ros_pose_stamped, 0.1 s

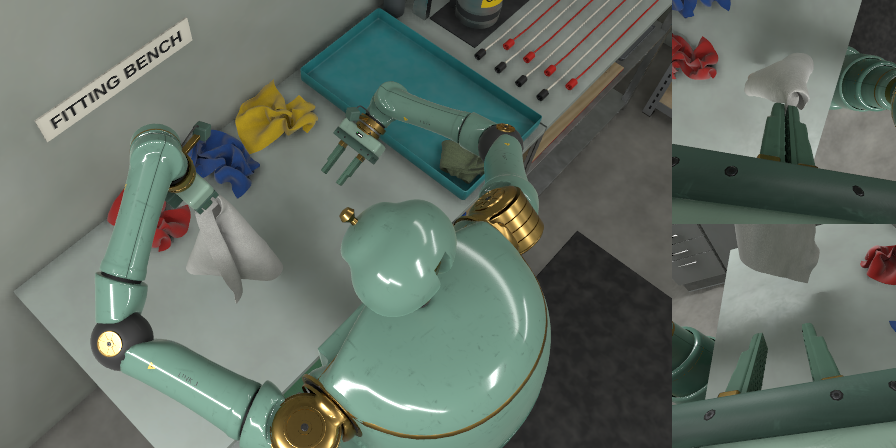R 493 -233 967, 0 88 -47, 100 0 0, 37. L 502 102 1237, 0 -26 -97, -100 0 0, 2. Base. Camera -127 427 2330, 34 -36 -87, -73 -69 1
right_pose: {position: {x: 0.4931, y: -0.2332, z: 0.9672}, orientation: {x: -0.606, y: -0.606, z: -0.365, w: 0.365}}
right_gripper: {position: 0.0368}
left_pose: {position: {x: 0.5018, y: 0.1024, z: 1.2374}, orientation: {x: 0.701, y: -0.701, z: 0.093, w: 0.091}}
left_gripper: {position: 0.0021}
base: {forward: 0.0000, left: 0.0000, turn_left: 0.000}

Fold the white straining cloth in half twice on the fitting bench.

right_pose: {position: {x: 0.4933, y: -0.2336, z: 0.9669}, orientation: {x: -0.606, y: -0.606, z: -0.365, w: 0.364}}
left_pose: {position: {x: 0.5021, y: 0.1020, z: 1.2374}, orientation: {x: 0.701, y: -0.701, z: 0.092, w: 0.091}}
left_gripper: {position: 0.0000}
base: {forward: 0.0001, left: 0.0001, turn_left: 0.000}
